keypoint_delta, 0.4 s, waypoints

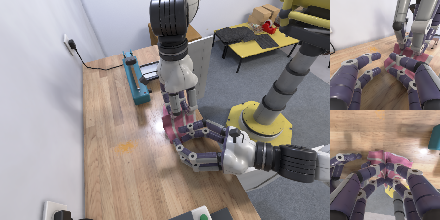R 11 519 390, 4 99 -11, -34 12 93, 0, tips 29 -11 236, 29 14 235, -29 11 235, -29 -13 235. L 21 563 278, -90 24 35, 37 5 93, 28, tips 29 27 234, 29 -27 235, -29 -27 235, -29 27 235. Camera 1469, -7 79 60, 100 8 0

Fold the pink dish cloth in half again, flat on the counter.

R510525472494503511494501511t500532483i500456476m500458476r500543476 L519501470491501486497500475i500500500m500500500r500500500
